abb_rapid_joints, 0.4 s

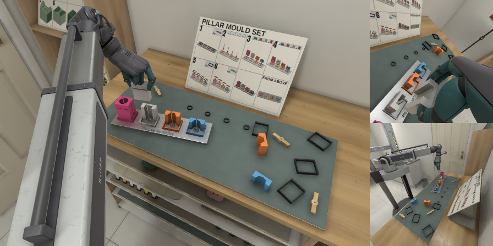R joints -55 95 167 -36 -107 106, 492 445 216, 1 1 -100, 53 -85 0, 51, tips 15 13 122, 23 79 123, 6 79 123, -8 29 64, -17 31 56. Torso joints 708. Base. Camera 158 -107 710, 46 49 -74, 70 -71 -3
MoveAbsJ [-55.0,95.2,166.8,-35.6,-107.2,106.3], vmax, fine, tool0;
g_MoveTo 50.7;
Set_thumb [14.9,12.9,122.3];
Set_index [23.3,78.6,123.0];
Set_middle [6.4,78.6,123.3];
Set_ring [-8.1,28.5,63.8];
Set_little [-17.2,31.1,56.3];
Set_torso [708.3];
Set_base [0.0,0.0,0.0];

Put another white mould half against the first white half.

MoveAbsJ [-54.8,87.2,166.7,-33.7,-102.7,113.0], vmax, fine, tool0;
g_MoveTo 36.1;
Set_thumb [15.3,30.8,118.3];
Set_index [22.7,67.8,122.1];
Set_middle [6.1,67.6,120.9];
Set_ring [-8.5,28.9,62.4];
Set_little [-16.3,30.8,57.9];
Set_base [0.1,0.0,0.0];
